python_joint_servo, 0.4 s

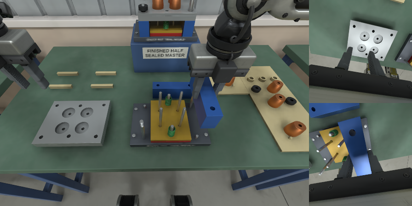R joints 107 41 -98 121 -77 86 77, 357 -127 152, 0 0 -100, 2 -100 0, 36. L joints 132 68 -123 118 -74 88 45, 370 300 173, 0 0 -100, 0 -100 0, 39. Torso joints 382. Base. Head 0 52. Camera 116 0 420, 62 0 -79, 0 -100 0
right.servo_j([1.874, 0.724, -1.716, 2.104, -1.346, 1.503, 1.342])
right.gripper.move(0.036)
left.servo_j([2.295, 1.181, -2.151, 2.055, -1.300, 1.544, 0.792])
left.gripper.move(0.039)
torso.move(0.382)
base.move(0.000, 0.000, 0.000)
head.move(0.001, 0.907)

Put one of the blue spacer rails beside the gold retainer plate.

right.servo_j([1.844, 0.717, -1.735, 2.115, -1.385, 1.478, 1.357])
right.gripper.move(0.026)
left.servo_j([2.296, 1.183, -2.151, 2.058, -1.301, 1.544, 0.792])
head.move(0.000, 0.906)
